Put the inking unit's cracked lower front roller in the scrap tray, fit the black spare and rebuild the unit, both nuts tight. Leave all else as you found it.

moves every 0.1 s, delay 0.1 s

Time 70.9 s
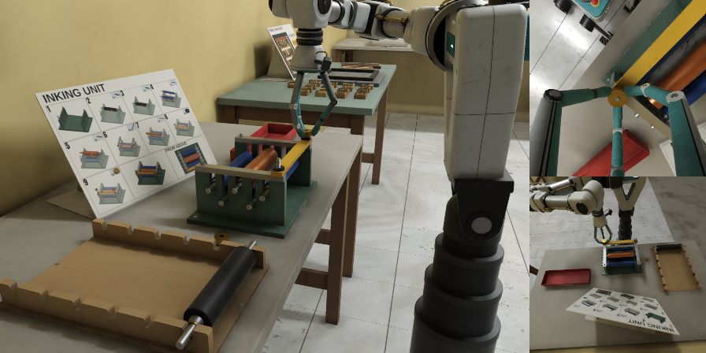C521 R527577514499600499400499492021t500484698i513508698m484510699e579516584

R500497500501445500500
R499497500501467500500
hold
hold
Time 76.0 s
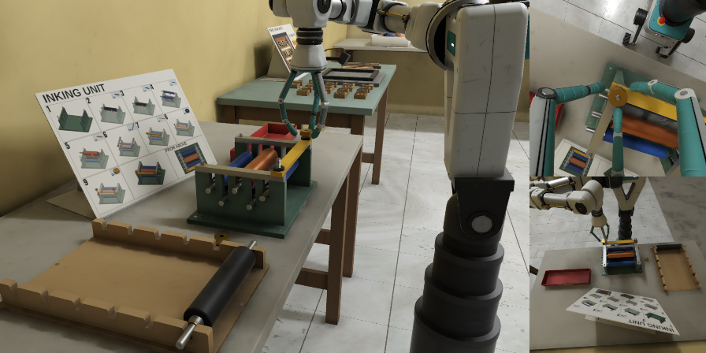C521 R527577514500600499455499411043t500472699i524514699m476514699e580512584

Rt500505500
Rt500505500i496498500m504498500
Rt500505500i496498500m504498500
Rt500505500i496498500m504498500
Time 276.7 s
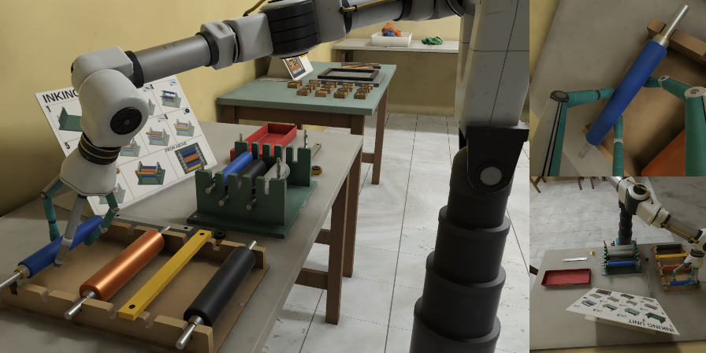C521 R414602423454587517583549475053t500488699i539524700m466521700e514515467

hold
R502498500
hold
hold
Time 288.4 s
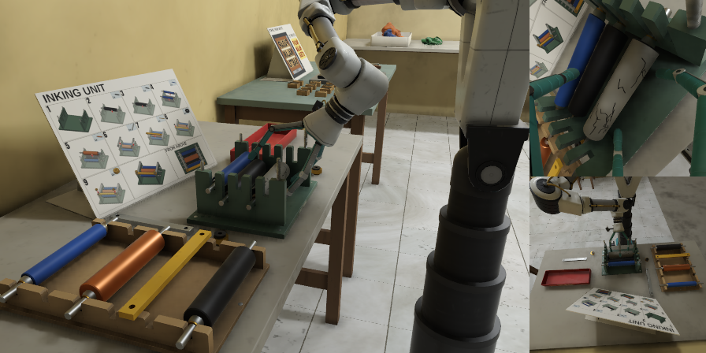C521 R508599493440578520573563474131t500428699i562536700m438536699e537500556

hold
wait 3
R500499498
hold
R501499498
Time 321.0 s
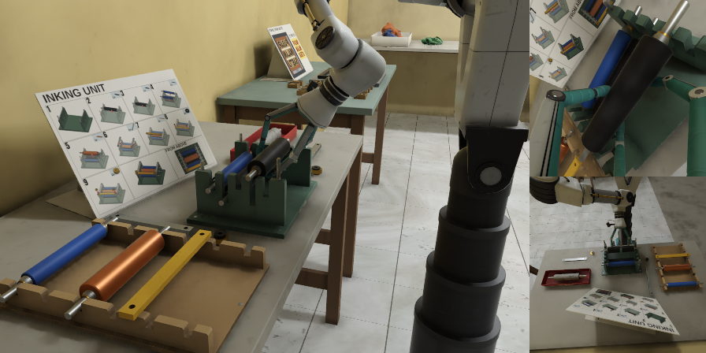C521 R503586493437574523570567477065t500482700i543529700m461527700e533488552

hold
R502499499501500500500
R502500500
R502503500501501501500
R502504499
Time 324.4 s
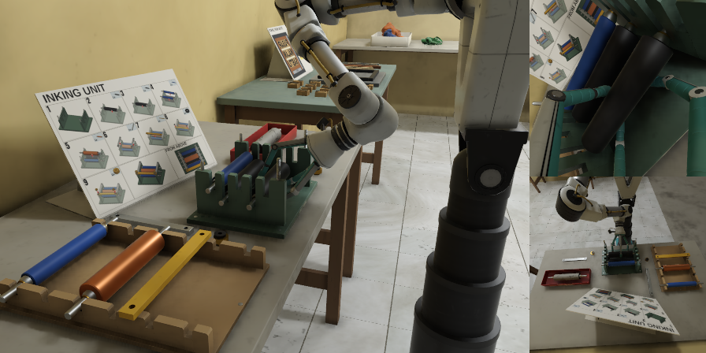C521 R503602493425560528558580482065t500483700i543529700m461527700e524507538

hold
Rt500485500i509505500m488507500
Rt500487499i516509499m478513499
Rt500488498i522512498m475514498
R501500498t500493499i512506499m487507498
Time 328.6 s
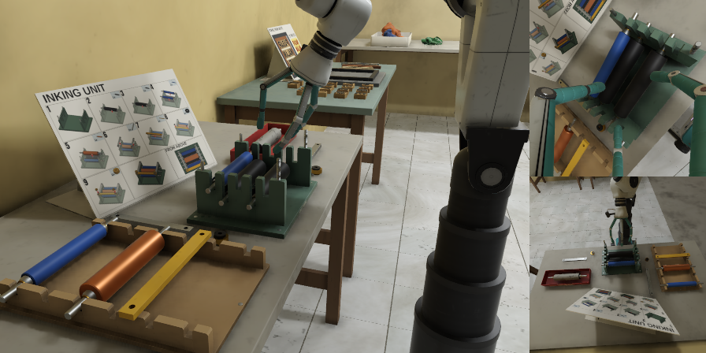C521 R503568489456588516583547471091t500471700i554531700m445532699e544443541

R457487463500499500500e483501478
R455492457e475504468
R453496456501500502500e472508465
R452498457500500502500e473510465
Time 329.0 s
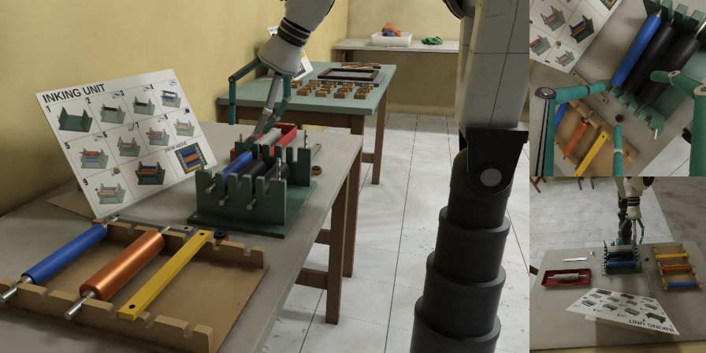C521 R487564475456588517584547472091t500471700i554531700m445532699e536444530

R452499457500500502500e474512465
R453497458500500503500e477513465
R456500457e477516464
R458504457e478519463
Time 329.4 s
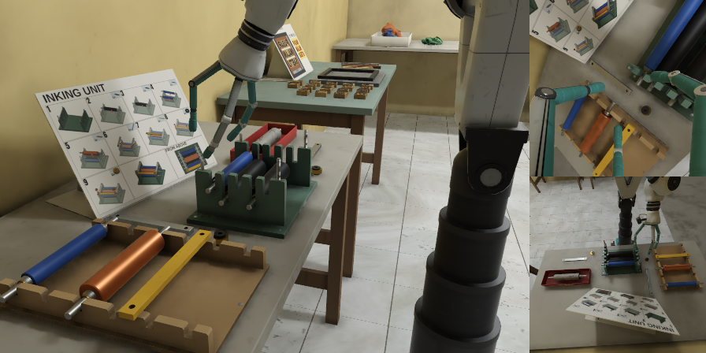C521 R469564460455587517583549472091t500471700i554531700m445532699e526449516

R459511457
R459516458
R458521461
R455525463500499502500
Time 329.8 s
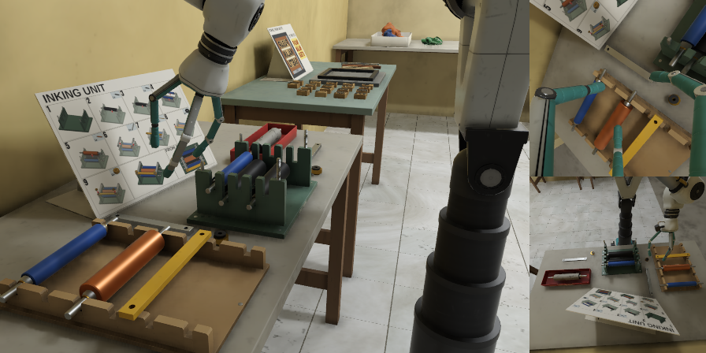C521 R454570446455587517583549472091t500471700i554531700m445532699e518459502

R454527463
R454526463
R455524462e487552464
R457523464
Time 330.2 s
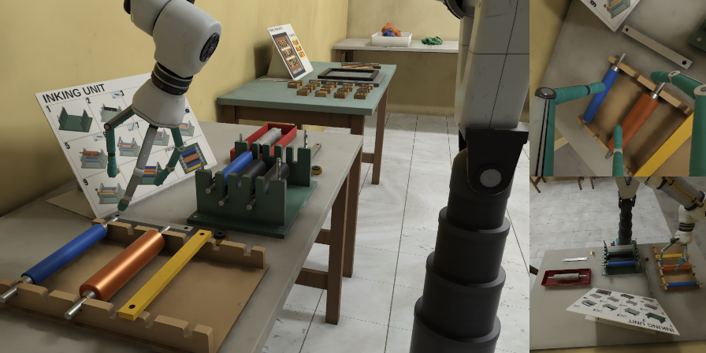C521 R436579432454587517583549472091t500471700i554531700m445532699e512475488

R461527469e494559466
R467530475e498556467
R474531484
R480525490
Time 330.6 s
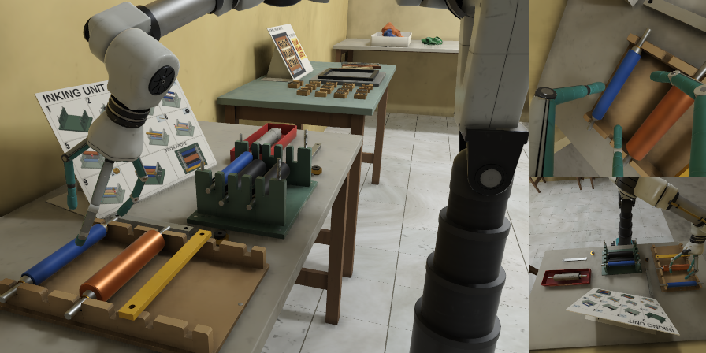C521 R423590423454587517583549472091t500471700i554531700m445532699e510495475

R486519494
R491514497
R495508499
hold
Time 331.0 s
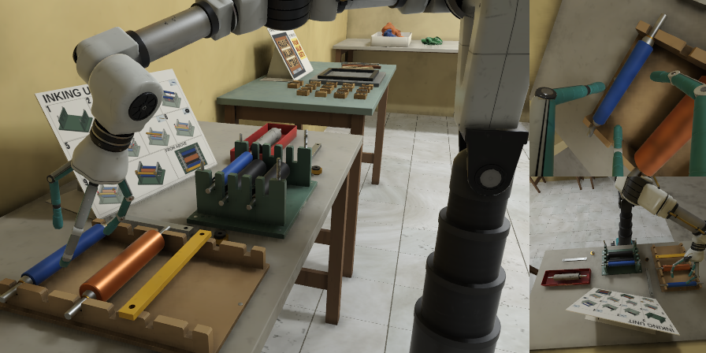C521 R419596421453587517582550472091t500471700i554531700m445532699e512502470

hold
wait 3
R501499501
hold
hold
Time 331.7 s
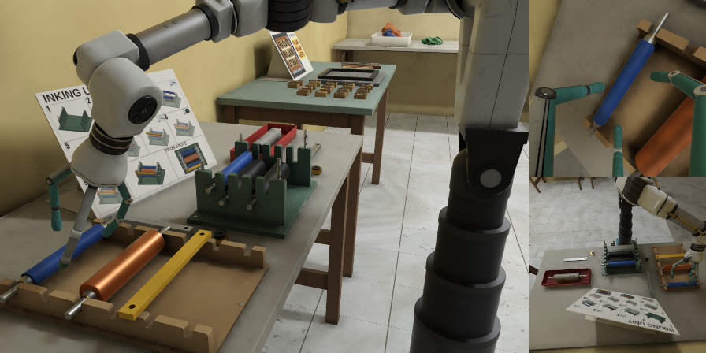C521 R419596422453587517582550473091t500471700i554531700m445532699e511502470

hold
R500502501
R499505501
R497509501
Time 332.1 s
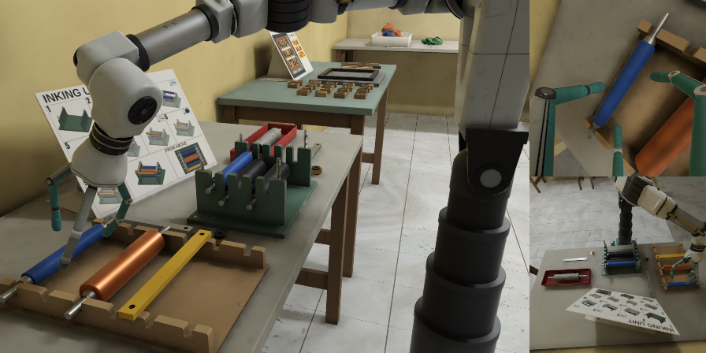C521 R418598422453587517582550472091t500471700i554531700m445532699e512503470

R495511501500501500500
R494512500e505521493
R495512500e505526495
R494511497499499501500e506532496
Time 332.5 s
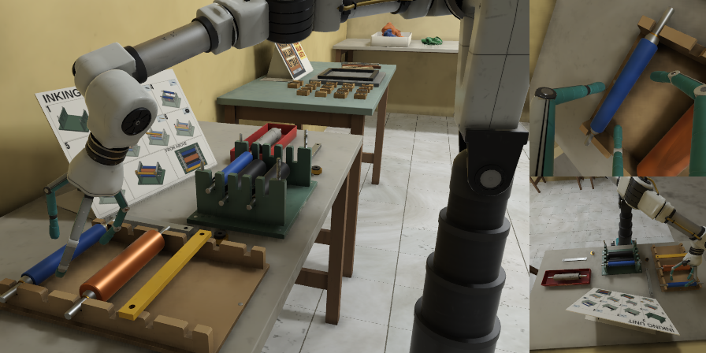C521 R416602422453587517582550472091t500471700i554531700m445532699e513509468

R494512501e508534496
R496511502500500500500e509532496
R498508504e507526497
R499503503501501501500e504516498
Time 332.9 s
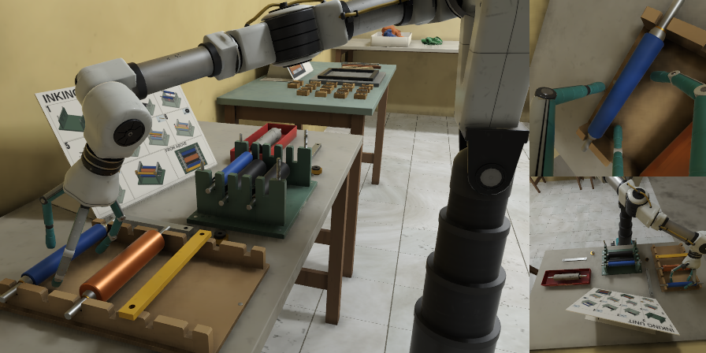C521 R414606422454587516583549472091t500471700i554531700m445532699e515520467

R500500501
hold
hold
Ri501501500
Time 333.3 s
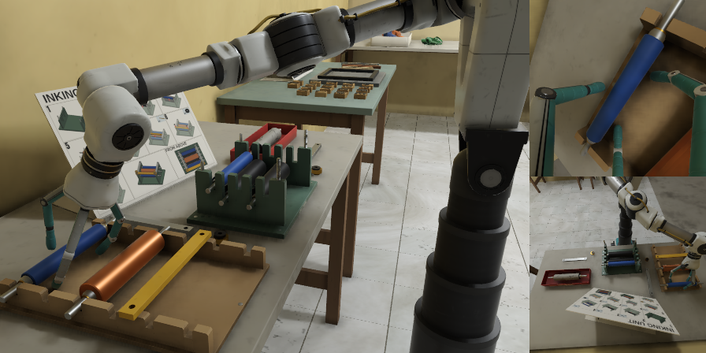C521 R414606423453587517582550472090t500471700i555531700m446531700e516522467

Rm501499501
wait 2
R500498502i500502500
R499498503i499502500m499501500
R499498503m499501499
R499499502i499500500
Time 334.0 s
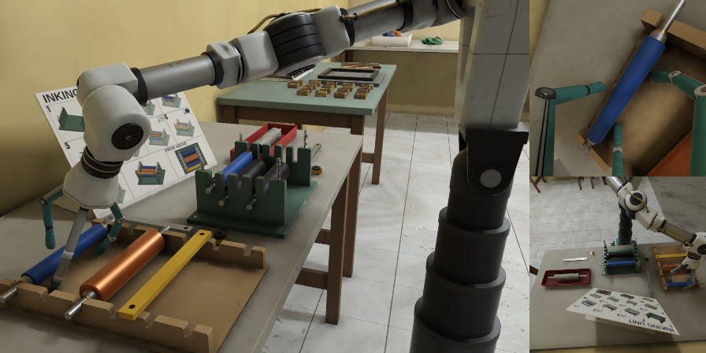C521 R413606424453587517582550472090t500471700i554533700m446531700e516522467

R500499501i500498500
Ri501497500
Ri501497500
Ri500499500
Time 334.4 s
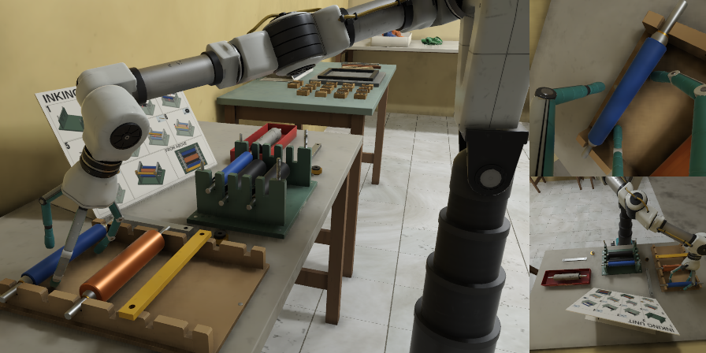C521 R413606424453587517582550472090t500471700i555530699m445532699e516522467

Ri500501500
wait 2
Rt500513501i478488500m522487500
hold
Rt500514500
Rt500510499i490493499m511493500
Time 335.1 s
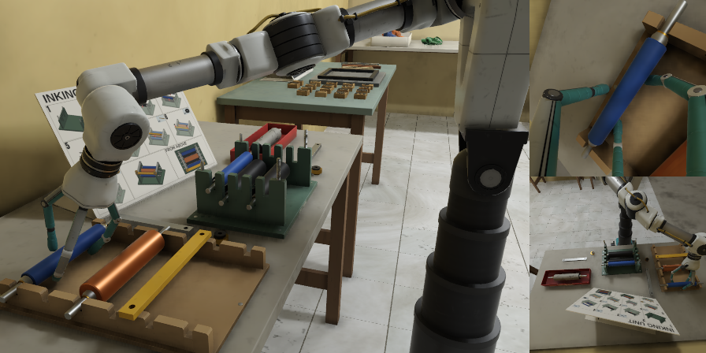C521 R413606424453587517582550472057t500483700i537522700m462522700e516522467

Rt500508499i488492498m513491499
Rt500512498i485489498m516488499
Rt500516496i484487497m516486497
Rt500520494i484485496m516484496
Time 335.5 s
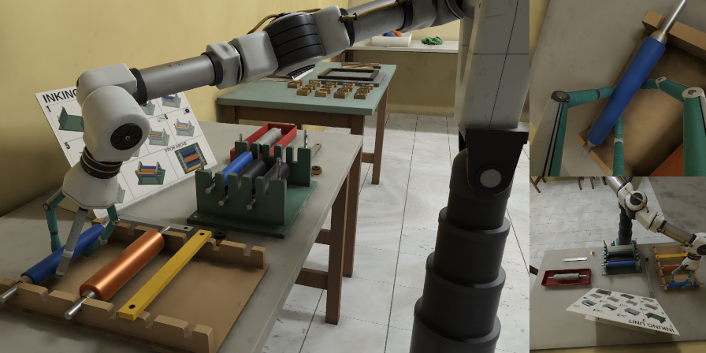C521 R413607424453587517582550472048t500487701i533521700m467521701e516522467

Rt500523492i485483495m514483495
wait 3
Rt500504498i501497500m499497499
Rt500507496i501496500m498496499
Rt500510495i501494500m498493499
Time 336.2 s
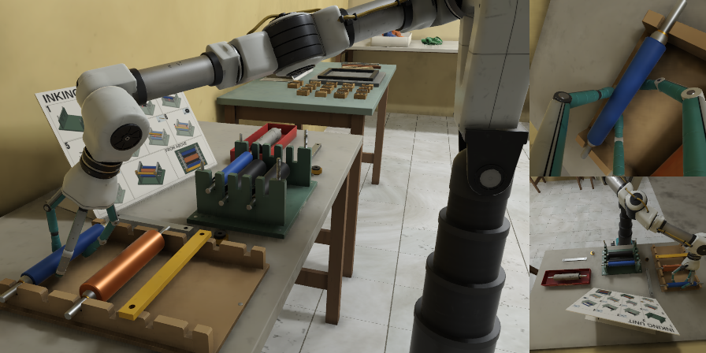C521 R413607424453587517582550472049t500488701i533522700m467522700e516522467

Rt500514493i500490499m500490498
R502497500t500516493i499487498m501487498
Rt500519493i498485498m502484498
hold
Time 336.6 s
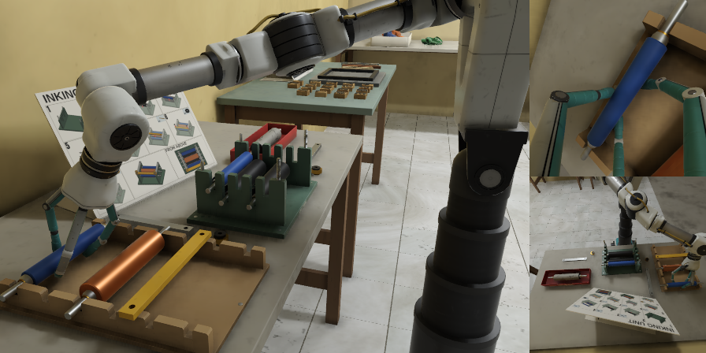C521 R413607424453587517582550472048t500488699i534522699m466521699e516522467

hold
hold
R502495501
R502492501
R502487501
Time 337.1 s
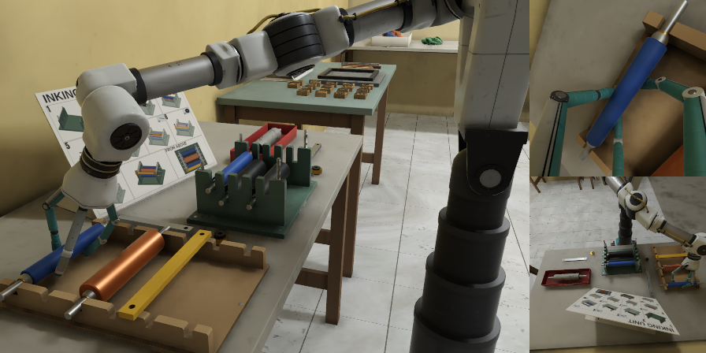C521 R413606424453587517582550472048t500488699i534521699m466520699e515522468

R503483500
R504480501
R507477501
R511474500
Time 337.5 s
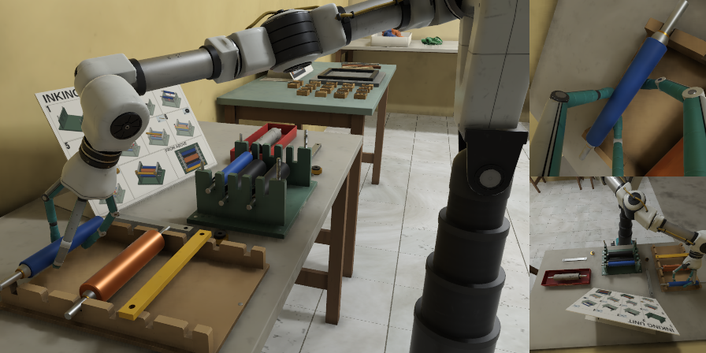C521 R414601424453587517582550472048t500488699i534521699m466520699e514520472

R515471500
R521469499
R525468500
R528468503e497496527
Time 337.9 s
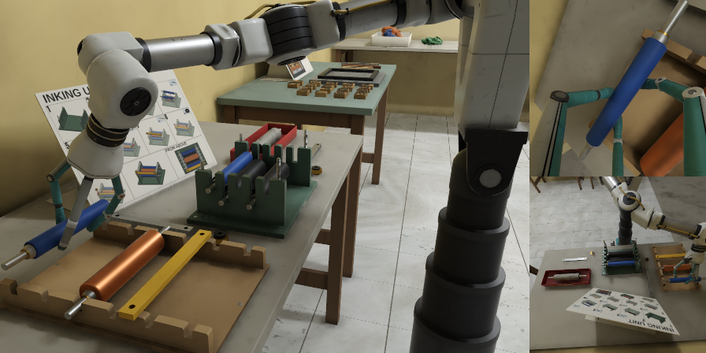C521 R419591424453586517582550472048t500488699i534521699m466520699e512517481

R530470508500499499500
R532475514
R533479519
R534481521
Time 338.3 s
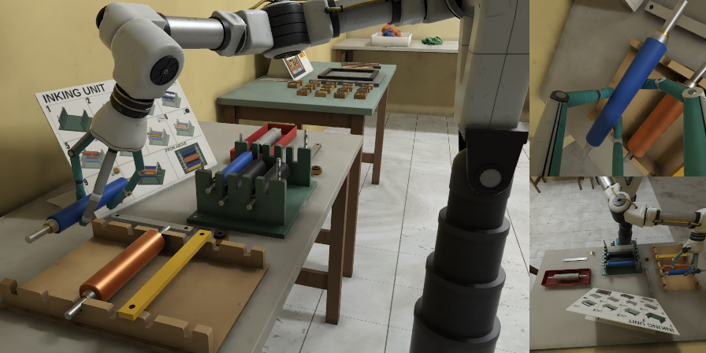C521 R429582427453587516582550473048t500488699i534521699m466520699e512516494

R535482521
R535482521
R535482521
R535481522
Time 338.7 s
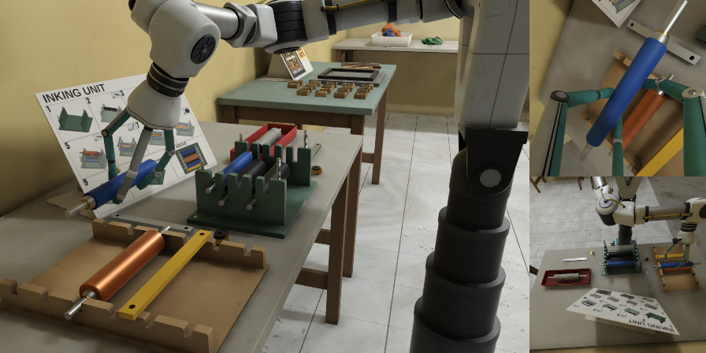C521 R443575436453587516582550473048t500488699i534521699m466520699e513515507

R535479522
R534478521
R533478521
R533480521e506489526
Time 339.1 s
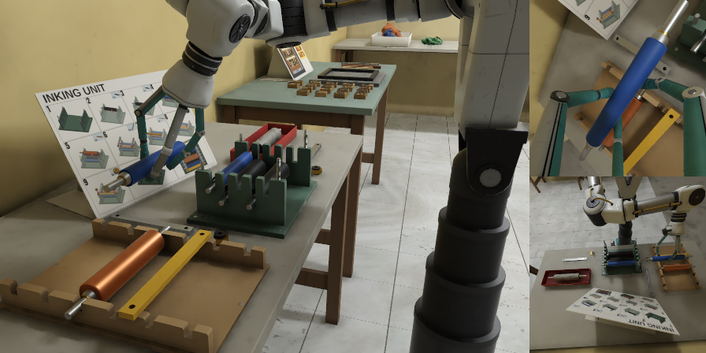C521 R454569443453587516582550472048t500488699i534521699m466520699e516513518

R533481522e506480527
R533485524e509481529
R532490527e512488531
R532495528e514492532
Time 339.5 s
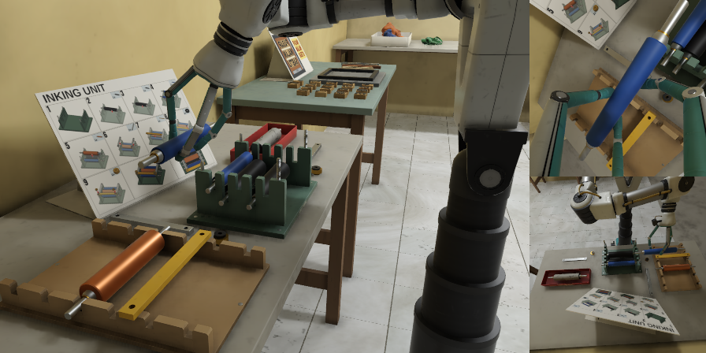C521 R466563452453587516582550473047t500489699i534521699m466520699e519507529

R531498528e514486532
R530499528e515486531
R530500528e518492531
R531501529e520498531
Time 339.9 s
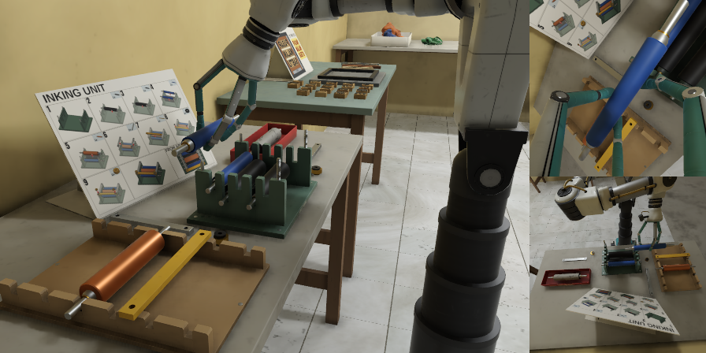C521 R477563462453587516582550472047t500489699i534521699m466520699e525504540

R531500529500501498500e522500531
R532500529e524500532
R532499529
R532499529
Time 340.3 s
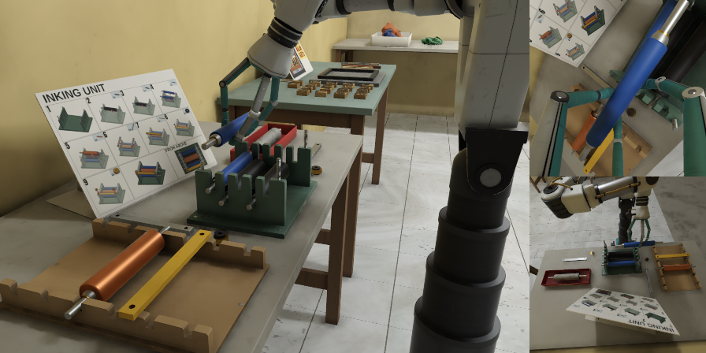C521 R488564473454587516582549472047t500489699i534521699m466520699e533504551

R531498528
R530498527
R531500526
R529506521
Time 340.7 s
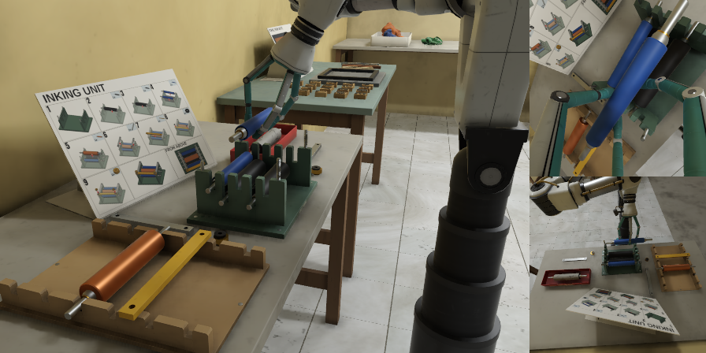C521 R499564484454587516583549472047t500489699i534520699m466520699e543504562

R525513515
R519521508501500500500
R513525504501500501500
R510525501502500502500e508513504
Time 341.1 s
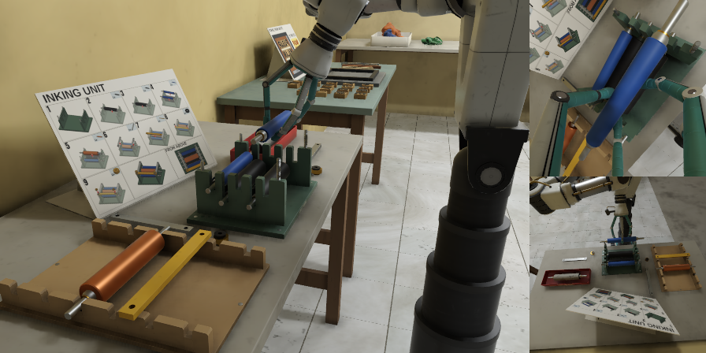C521 R508570490454587516582549472047t500489699i534520699m466519699e550508566

R508523499502500504500e505512502
R507520498502500504500e504512501
R505517498501500504500e504512501
R504512498501500503500e504509502
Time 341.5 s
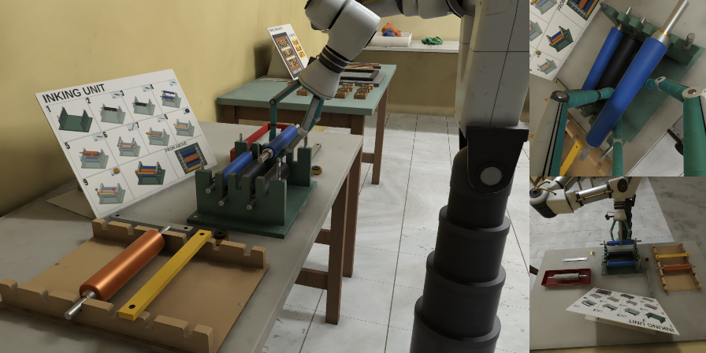C521 R510579490450585518580553473047t500489699i534520699m466519699e550513566

R503508498e504506502
R502504498e504503502
Re505501503
R501499499
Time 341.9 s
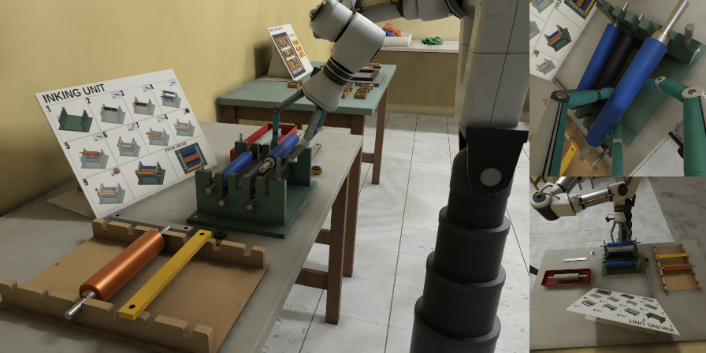C521 R510582490448583519579555473047t500489699i534520699m466519699e550515565

hold
hold
hold
hold
R501498498
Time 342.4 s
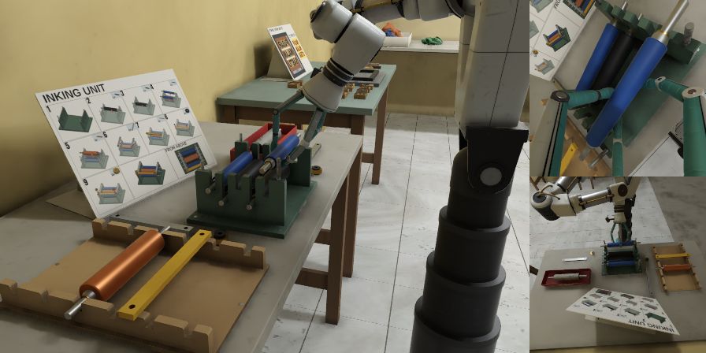C521 R510582490448583519579555473047t500489699i534520699m466519699e550515565

hold
R501498497
hold
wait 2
R501500499500500501500
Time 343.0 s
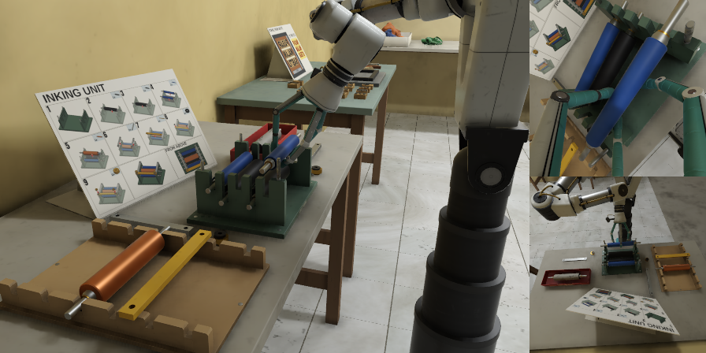C521 R510582490448583519579555473047t500489699i534520699m466519699e550515565

R501502500
R502505500501500501500
R503506499501499501500
R503506499501499501500
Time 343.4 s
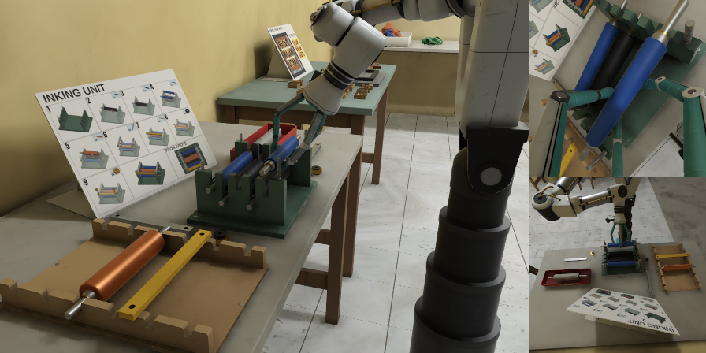C521 R510584490447583519578556474047t500489699i534520699m466519699e550516565

R502504499
R502502500
hold
hold
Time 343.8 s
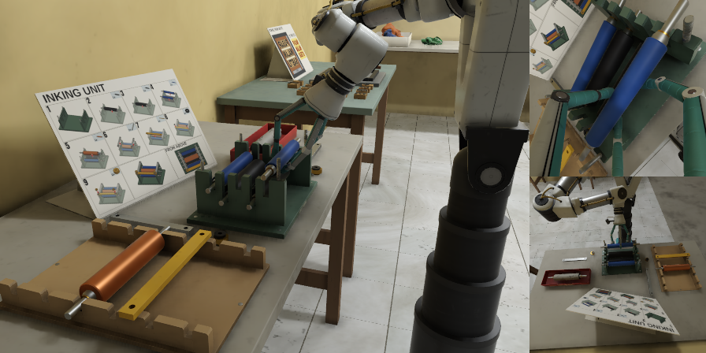C521 R511586491446582519578557475047t500489699i534520699m466519699e551517565

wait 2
R500499498
R500501498501501500500
R501503498501501501500
R502505498501500502500
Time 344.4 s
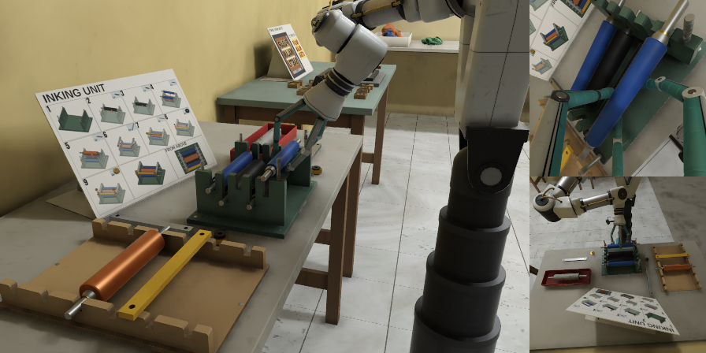C521 R510587490446582520578557474047t500489699i534520699m466519699e551518565

R502505498501500502500
R502506498502500503500
R501506499502500503500
R501506499501500503500
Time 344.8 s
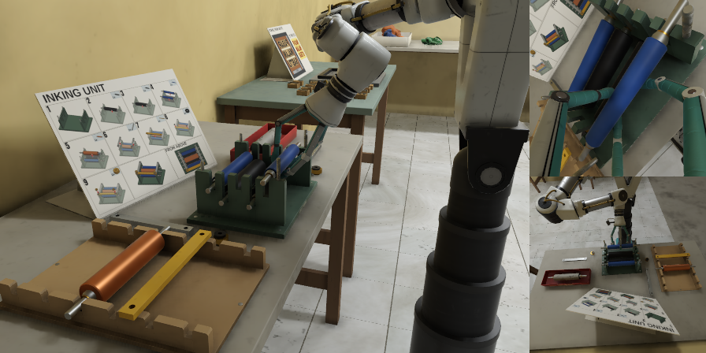C521 R510590491443580521576561476047t500489699i534520699m466518699e550521564

R501505499501500503500e502502501
R501504498e501501501
hold
hold
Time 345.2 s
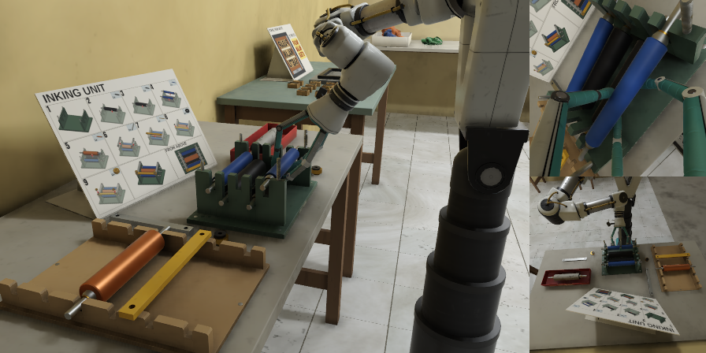C521 R510591490442578522574562476047t500489699i534520699m466519699e550522563

hold
R501499499501500501500e500496502
R501501499501500502500e496493500
R502503498501500503500e489487496
R502503498501500504500e485482493
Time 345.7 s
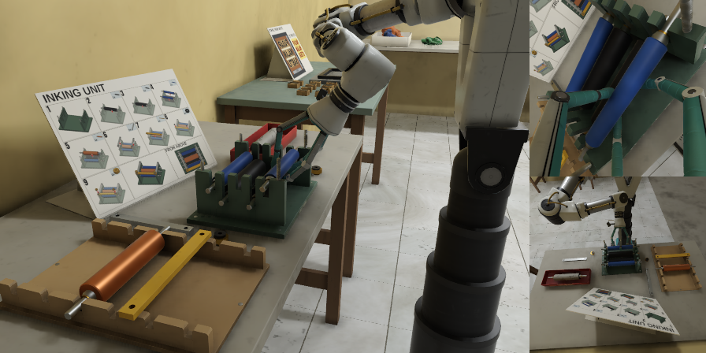C521 R510592491440577522573564476047t500489699i534520699m466519699e548520562

R502503499501500504500e485483492
R502504499502500504500e488487493
R502505499502500504500e490494493
R502504499502500504500e492497493
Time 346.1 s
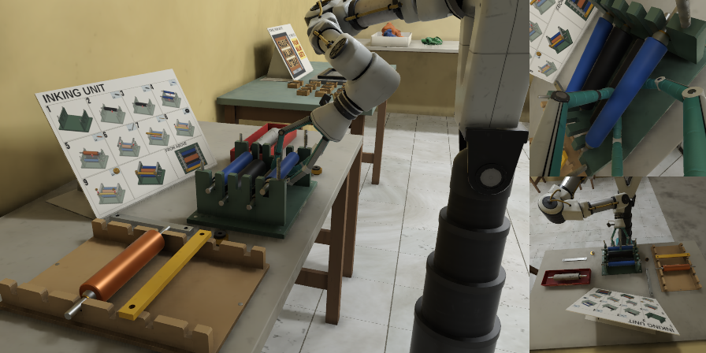C521 R510594491436573523570568477047t500489699i534520699m466518699e542516558

R502503498e493497494
R501502499501500502500e494495496
Re497496498
hold
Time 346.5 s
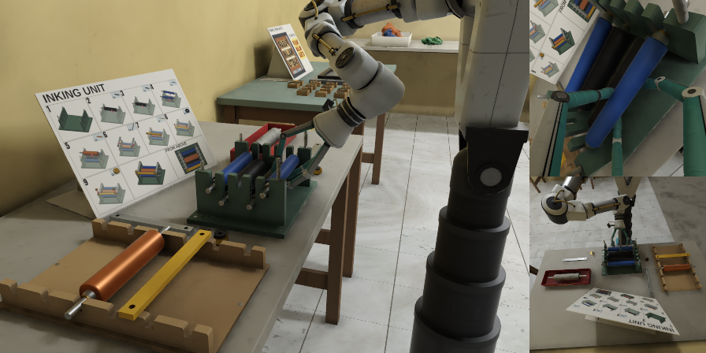C521 R510596491434571524567571479046t500489699i534520699m466518699e539516555

hold
hold
Rt500487500i512507500m488507500
Rt500488499i524514500m476514500
Rt500490498i524514500m476514500
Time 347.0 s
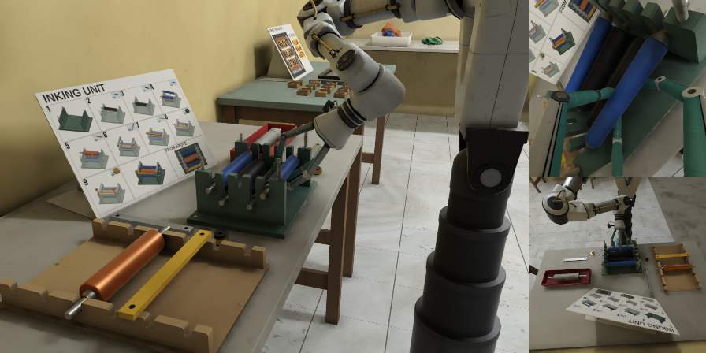C521 R510596491433570525567571479068t500481698i544526700m456525699e539515555

Rt500485500i525514498m475514498
Rt500485501i507504499m493504499
Ri498499500m502500500
Rt500496501i492495501m508496501
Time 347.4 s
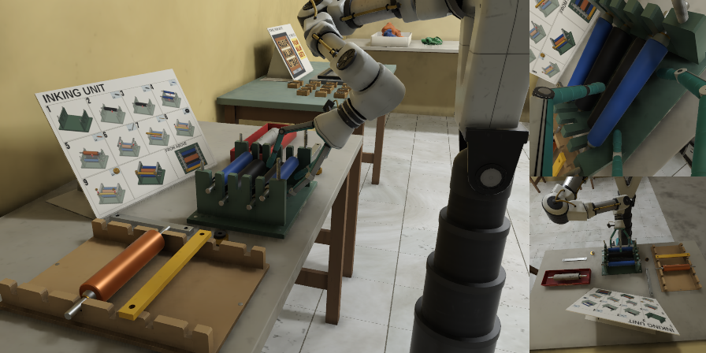C521 R510595491433570525567571479108t500465699i563537698m436536698e539515555

Rt500500501
Rm503499501
hold
hold
R503497497499500499500e492484495
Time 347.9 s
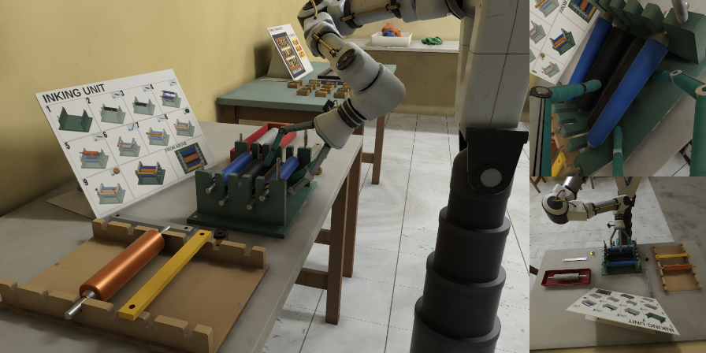C521 R510595491434571525567571479098t500464700i557533699m444533700e539515555

R505495496499500497500e481466487
R508490494498499495500e467438470
R509487493498499493500e459412451
R509485493498500492500e458388426
